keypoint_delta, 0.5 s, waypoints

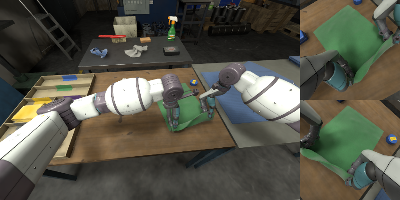R 335 554 352, 15 80 -59, -34 60 72, 0, tips 23 46 154, 32 64 155, 7 60 153. L 132 555 286, 16 79 -59, 6 -61 -79, 0, tips 22 -50 151, 30 -69 153, 6 -66 152. Base. Head -6 50. Camera 1406, 0 77 64, 100 0 0

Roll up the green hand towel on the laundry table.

R488536536510456463514464457t501532487i497479491m500494497 L489533533510459465510465459t502480491i499514495m500503499 B500500500
